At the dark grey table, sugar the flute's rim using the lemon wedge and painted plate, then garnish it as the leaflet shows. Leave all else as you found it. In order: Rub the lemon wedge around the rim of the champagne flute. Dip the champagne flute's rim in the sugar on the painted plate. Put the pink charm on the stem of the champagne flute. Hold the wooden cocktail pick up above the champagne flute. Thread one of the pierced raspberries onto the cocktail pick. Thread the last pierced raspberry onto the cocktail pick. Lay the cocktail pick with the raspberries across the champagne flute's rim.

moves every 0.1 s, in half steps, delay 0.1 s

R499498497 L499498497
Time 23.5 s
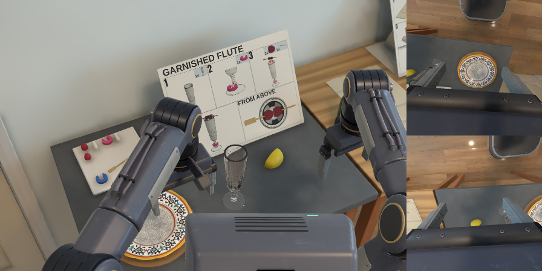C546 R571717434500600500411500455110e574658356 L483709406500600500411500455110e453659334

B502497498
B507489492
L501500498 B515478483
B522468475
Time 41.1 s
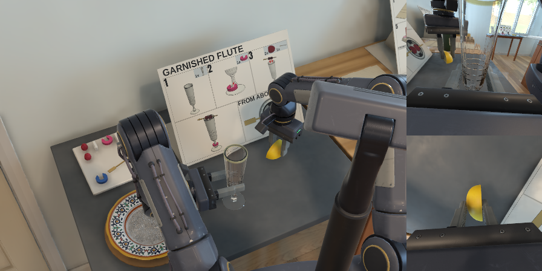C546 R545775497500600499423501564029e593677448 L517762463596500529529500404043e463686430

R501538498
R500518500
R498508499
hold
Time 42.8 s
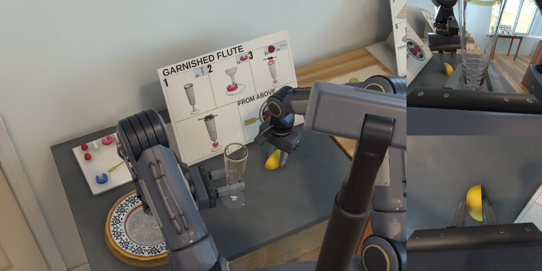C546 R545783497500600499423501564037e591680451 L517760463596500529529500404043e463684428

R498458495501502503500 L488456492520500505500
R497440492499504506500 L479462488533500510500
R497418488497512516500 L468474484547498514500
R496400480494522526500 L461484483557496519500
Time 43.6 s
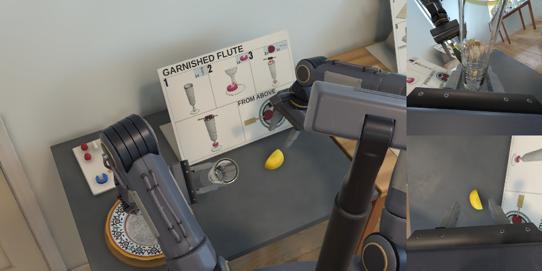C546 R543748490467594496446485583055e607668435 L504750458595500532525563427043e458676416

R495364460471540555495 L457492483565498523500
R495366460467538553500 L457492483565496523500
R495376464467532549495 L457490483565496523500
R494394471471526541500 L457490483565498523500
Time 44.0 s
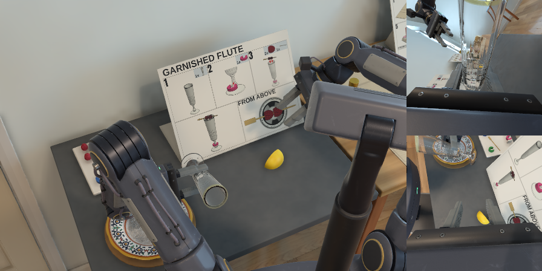C546 R542720481432573493479489597041e618663419 L494749454594500534512593466043e454675411

R496424480479518530495 L458492486564498525500
R498452486486512520500 L456492485566498525500
R499476493492506512495 L457492483566498525500e487500485
L456492481564496525500e487500485
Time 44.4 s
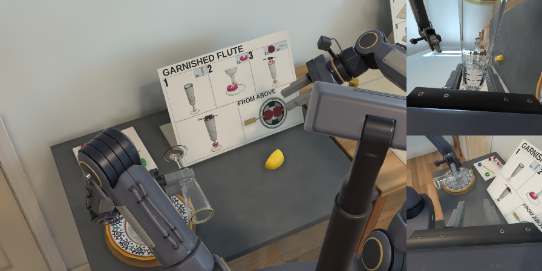C546 R541705478419558493491500600031e621661411 L485747451593500536494599514043e450675406

L458490482564496525500e486500482
L457490483566498525500
L457490483565498527500
L458492482563496526500
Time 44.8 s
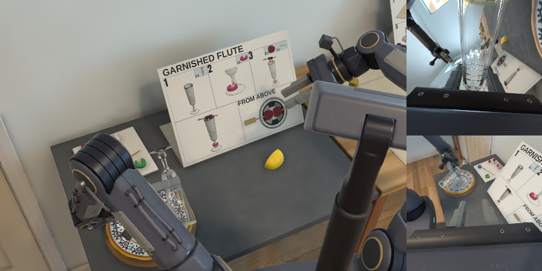C546 R541705478418557493492500600031e622661411 L475746448593500538476579557043e447675402

L458494482563498526500
L455494482565498527500
L455496482563498526500
L460498482561496525500
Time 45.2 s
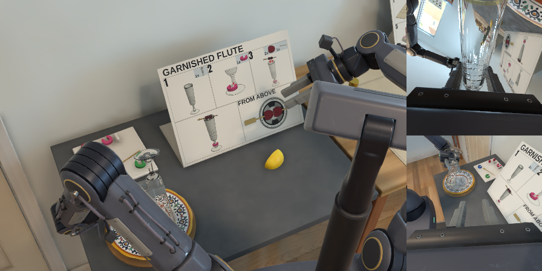C546 R541705478418557493492500600031e622661411 L465745444592500540463539584043e444676398

L467510486549498522500e474518481
L475524488539498517500e467524482
L484534492522498509500e466530488
L494538495511498505500e469530491
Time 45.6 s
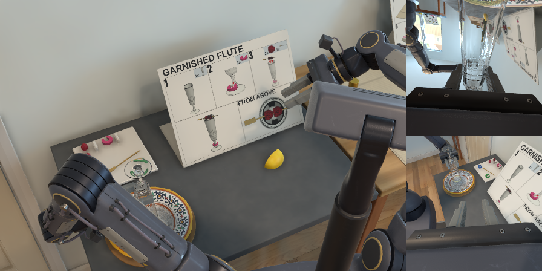C546 R541705478418557493492500600031e622661411 L459748442591500541459503591043e438680394

L501534498e476526495
L504524497e482518496
L501514498e487512494
L501506498e491508491
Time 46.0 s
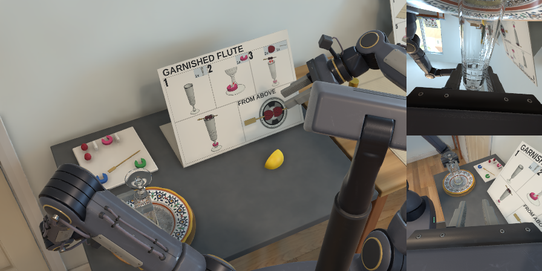C546 R541705478418557493492500600031e622661411 L458755442591500542458500591043e433685393

hold
hold
hold
hold
hold
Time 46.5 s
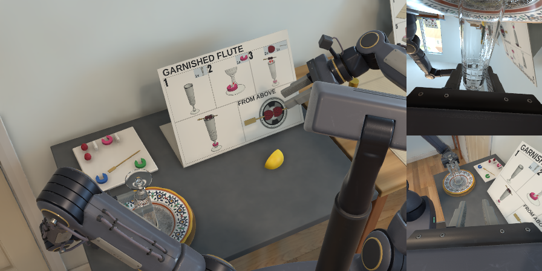C546 R541705478418557493492500600031e622661411 L458755442591500542458500591043e432686392

hold
hold
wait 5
L501492498
L501482498
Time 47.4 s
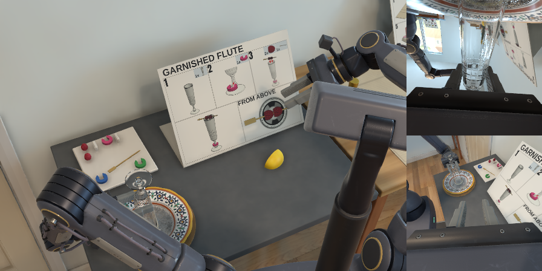C546 R541705478418557493492500600031e622661411 L458755442591500542458500591043e432686392

L504466497
L505456498498500499500
L513454502487502494500
L520460505475502488500
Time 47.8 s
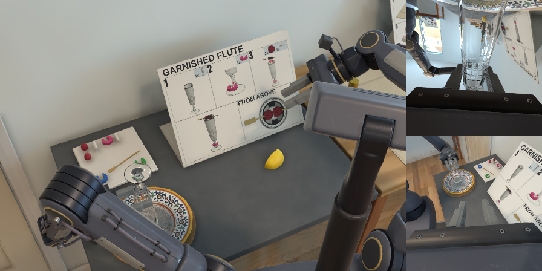C546 R541705478418557493492500600031e622661411 L458749442591500542458503591043e435682389

L531474510462502482500
L537490511451502478500
L543498512442504474500
L544502515438502472500
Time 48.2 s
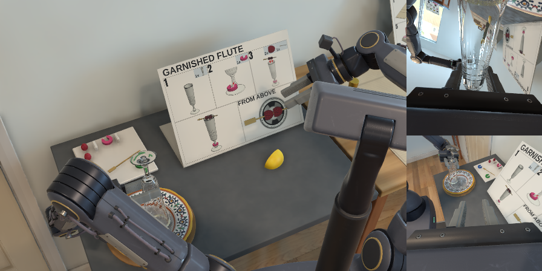C546 R541705478418557493492500600031e622661411 L465744444592500540463536585043e439678390

L546504516437502474500
L547504514437504474500
L547504514437504474500
L547506514436502475500
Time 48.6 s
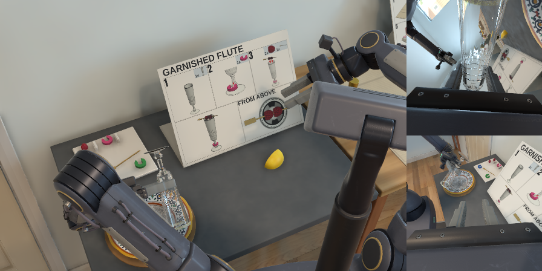C546 R541705478418557493492500600031e622661411 L475745448592500538476578558043e441677393

L547504514436502475500
L547504514436502475500
L547504514436504475500
L548502515434504475500
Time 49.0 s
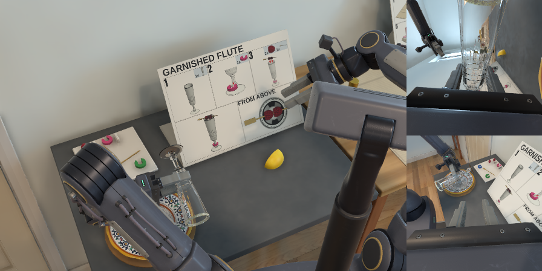C546 R541705478418557493492500600031e622661411 L485747451593501536493598516043e444676397

L547504514434502475500
L547504514434502475500
L544506515435502477500
L544506515435502477500e518502531
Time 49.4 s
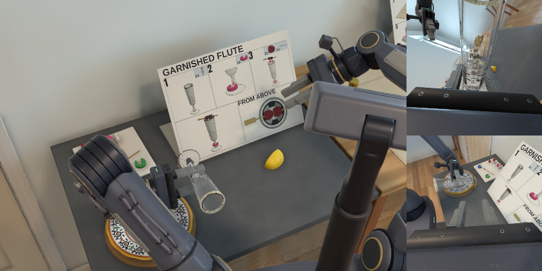C546 R541705478418557493492500600031e622661411 L494748455594500534511594468043e446677402

L542504514435502477500
L544504515435502477500
L545504513435502477500
L545504513435502477500
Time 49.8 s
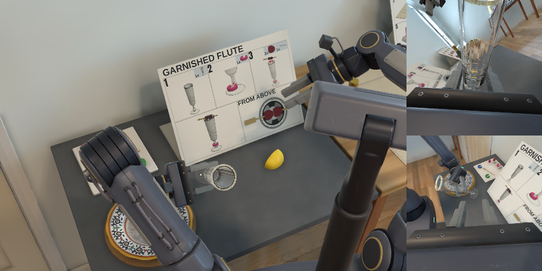C546 R541705478418557493492500600031e622661411 L504749458595500532524565428043e450677408

L544504515436504480500
L542506514438504481500
L537518511444502482500
L529528510456500485500
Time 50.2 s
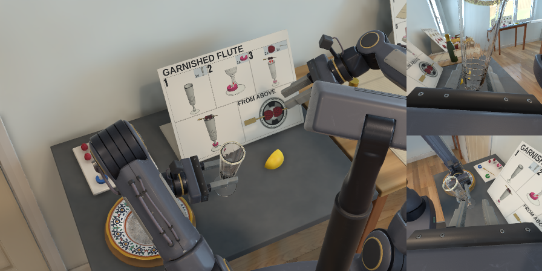C546 R541705478418557493492500600031e622661411 L513751462596501529529521407043e453678414

L520536505471500490500
L513538502483500494500
L504534500
L503524499
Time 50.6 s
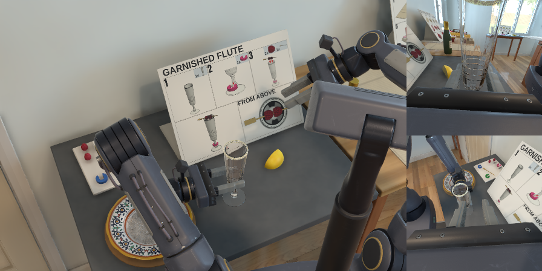C546 R541705478418557493492500600031e622661411 L517759463596500529529500404043e453684422

L501514498
L501506498
hold
hold
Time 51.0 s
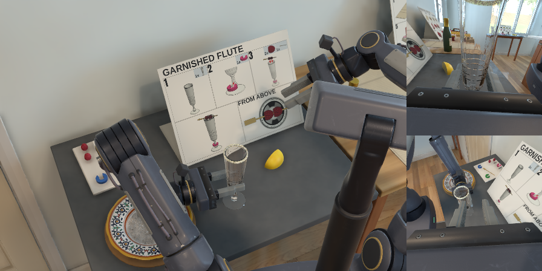C546 R541705478418557493492500600031e622661411 L517762463596500529529500404043e452688424

L501500498500500500530
hold
hold
hold
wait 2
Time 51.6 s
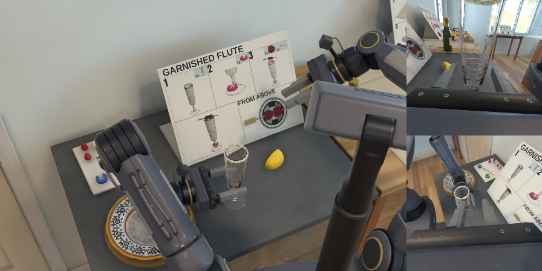C546 R541705478418557493492500600031e622661411 L517762463596500529529500404073e452688424

L495498496
L486498493
L468498489499500502500
L451496487
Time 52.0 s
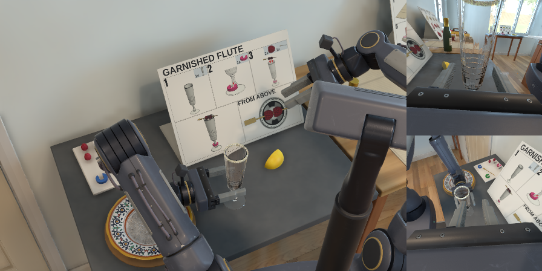C546 R541705478418557493492500600031e622661411 L516762463596500529529500404073e452688424

L434494494502500510500
L420496508503500521500
L414500525505502536495e515466474
L406508546508502551500
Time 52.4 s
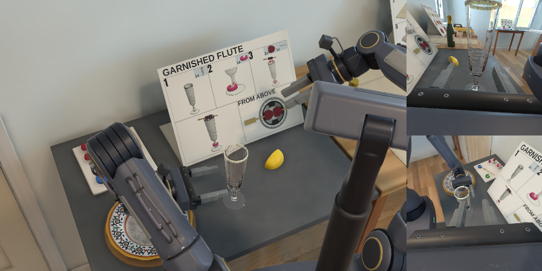C546 R541705478418557493492500600031e622661411 L502762462595507530529503404073e450684418

L405512563508504562500
L397514574509504569500
L396514576508506571495
L394512575507510572500
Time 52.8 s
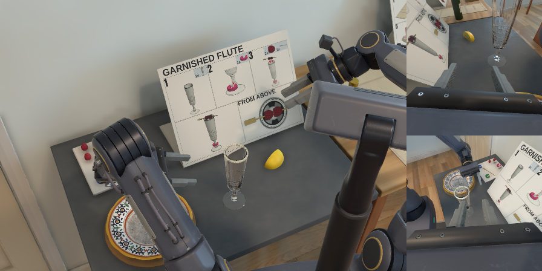C546 R541705478418557493492500600031e622661411 L481764474585544528522520404068e455677415

L394510575505512572495
L393508577504514569500
L390506575501516570495
L387506572499518571500
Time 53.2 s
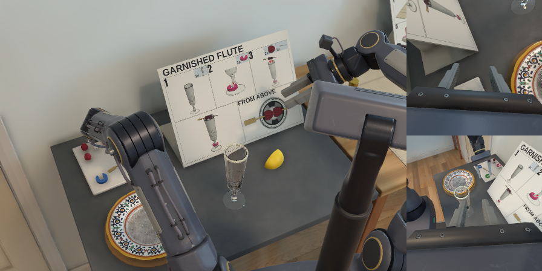C546 R541705478418557493492500600031e622661411 L458766491555580524500529404058e461678420

L388506570494520571495
L390506571493520570500
L395504569493520565495
L408500562492518558500
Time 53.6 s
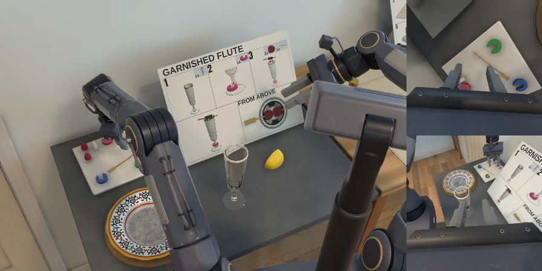C546 R541705478418557493492500600031e622661411 L433768506511598516473519406048e468687433

L428500547491514545500
L454500531493510532500
L472502515497506519500
L491500505498502508500
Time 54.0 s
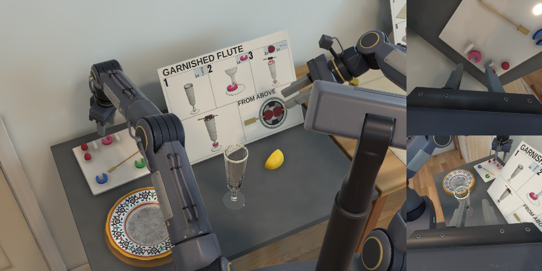C546 R541705478418557493492500600031e622661411 L417767517480597511460502409043e469700443

L498500499499500502503
hold
L502500496
hold
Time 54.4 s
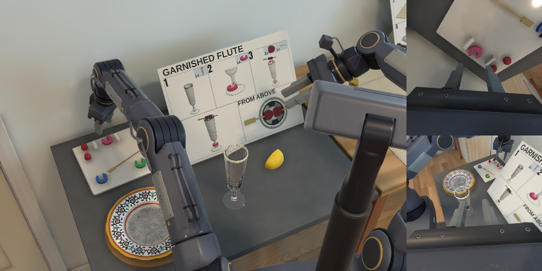C546 R541705478418557493492500600031e622661411 L416768518476597511459500409043e469702444

L501498498500500500495
L501498498
hold
hold
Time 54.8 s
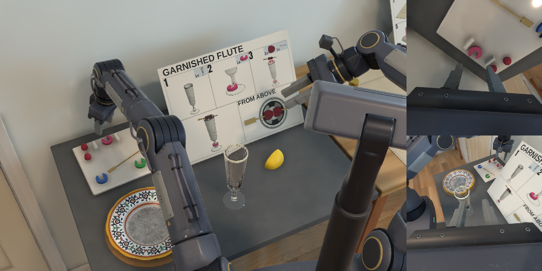C546 R541705478418557493492500600031e622661411 L416768517476597510459500409042e470702444

hold
hold
hold
L499498497
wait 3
L502502496500494500503
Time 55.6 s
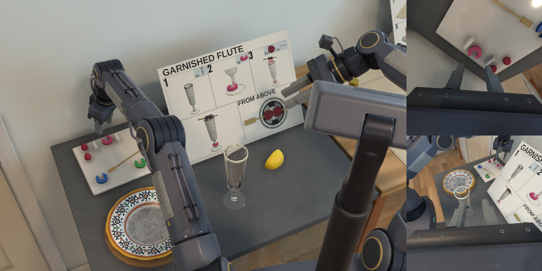C546 R541705478418557493492500600031e622661411 L416768517476597510459500409041e469702444

L502506496500488500500
L504516497502480501500
L504528497502476501500
L504538497500476500500
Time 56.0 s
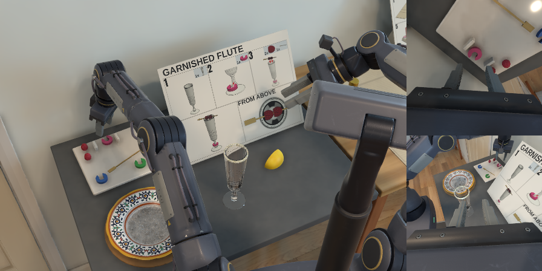C546 R541705478418557493492500600031e622661411 L416769517475597509467500406044e470703445

L502542496500480500500
L500540496500488500500
L499532497
L501520498
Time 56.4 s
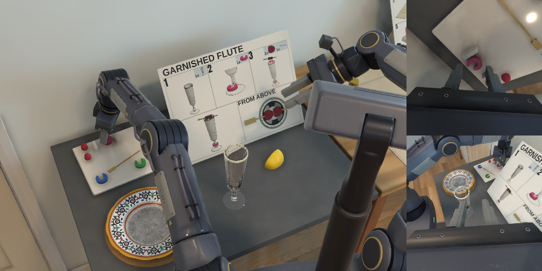C546 R541705478418557493492500600031e622661411 L416778517474597505481500402044e471708447

L503510499
hold
L501498498
L501498498500500500495
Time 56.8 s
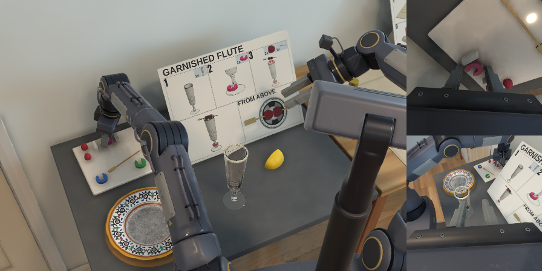C546 R541705478418557493492500600031e622661411 L416781517475597505481500402044e471709448

hold
hold
hold
L500498496500500500495
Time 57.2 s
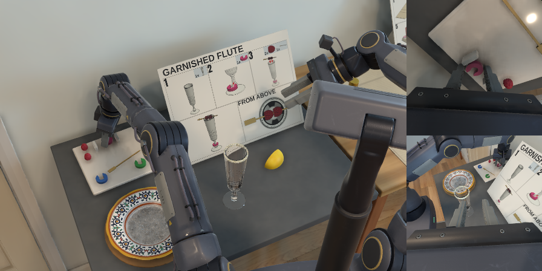C546 R541705478418557493492500600031e622661411 L417781517475597505481500402039e471710448

hold
L501496498500500500495
hold
hold
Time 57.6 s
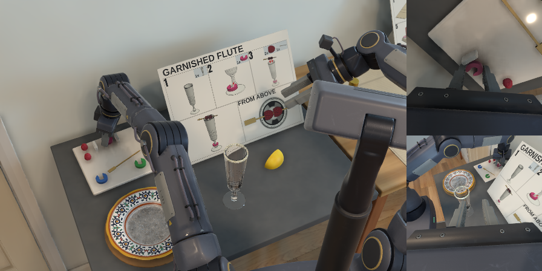C546 R541705478418557493492500600031e622661411 L416781517475597505481500402033e471709448

hold
L499492497502500501495
L500480496502502501500e507492499
L503462486500508500500
L505452471500518500500
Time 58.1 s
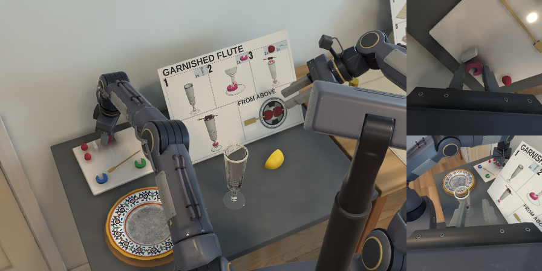C546 R541705478418557493492500600031e622661411 L416779517474596506479500402033e471708447

L505460453500530500500
L507478441498540499500
L508510442498540499500
L508532448500534500500
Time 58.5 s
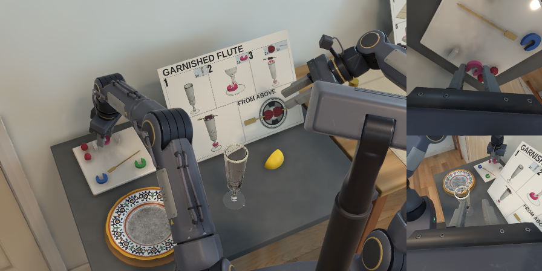C546 R541705478418557493492500600031e622661411 L417772507477597511457500410033e474693440

L505542467500522500500
L502534483500510500500
L501522494
L501510498
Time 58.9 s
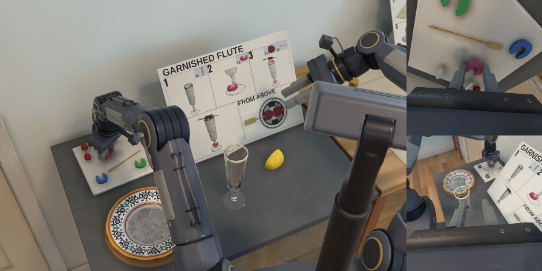C546 R541705478418557493492500600031e622661411 L418780501478597514445500416033e473688436

hold
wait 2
L499498497500500500515
hold
hold
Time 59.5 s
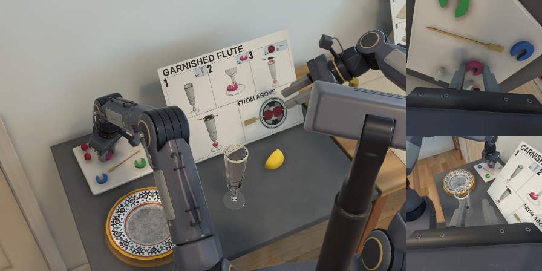C546 R541705478418557493492500600031e622661411 L418781501478597514445500416033e472689437

hold
hold
hold
L501496498
L503490499
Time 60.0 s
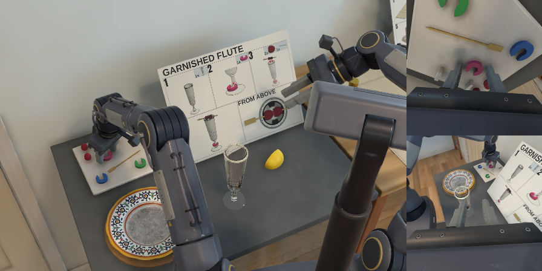C546 R541705478418557493492500600031e622661411 L418781501478597514445500416048e472689437

L503480499504504502500
L500470500507510504500
L500466500512520508504
L500466500519532511500
